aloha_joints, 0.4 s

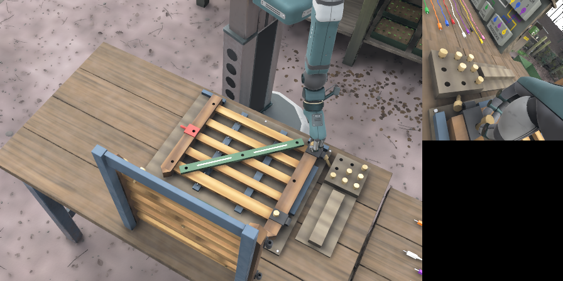R joints 40 48 120 -26 -1, 450 -310 89, 0 -1 -100, 77 -64 0, 11, tips 15 35 124, 24 61 125, 7 61 125. Torso joints 797. Base. Camera 787 -1114 1397, -38 37 -85, 70 72 0
[0.701, 0.846, 2.098, -0.449, -0.012, 0.12, 0.015, 0.035, 0.124, 0.024, 0.061, 0.125, 0.007, 0.061, 0.125, 0.797, 0.000, 0.000, 0.000]

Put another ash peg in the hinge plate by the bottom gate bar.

[0.700, 0.881, 2.082, -0.469, -0.012, 0.01, 0.016, 0.043, 0.122, 0.023, 0.057, 0.124, 0.006, 0.056, 0.123, 0.797, 0.000, 0.000, 0.000]
